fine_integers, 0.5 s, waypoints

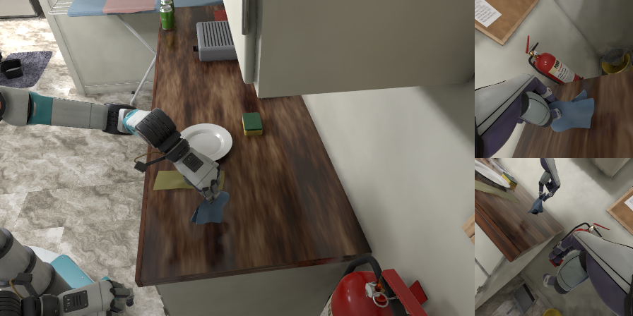R 541 121 68, 15 27 -95, 45 84 31, 32, tips 15 24 122, 23 71 123, 6 71 123, -9 32 78, -18 32 70. L 538 429 124, 17 18 -97, -98 4 -17, 0, tips 15 -39 123, 22 -54 121, 8 -54 126, -8 -28 64, -17 -31 56. Camera 897 81 785, -42 55 -72, 79 61 0
54106,12098,6764,7355,29368,4674,3207,1503,2379,12218,2339,7053,12303,636,7120,12284,-908,3161,7830,-1835,3202,7003,53830,42892,12402,-20130,20682,160,35,1460,-3904,12299,2222,-5433,12097,753,-5443,12557,-763,-2825,6406,-1682,-3066,5642

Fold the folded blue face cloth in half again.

54110,12096,6768,7353,29374,4676,3233,1493,2405,12215,2336,7050,12303,637,7110,12330,-917,3151,7771,-1776,3254,7068,58471,48667,13475,-24135,16867,-623,0,1943,-7146,10520,2078,-4486,11690,412,-3271,11330,-789,-2810,6347,-1610,-3067,5709
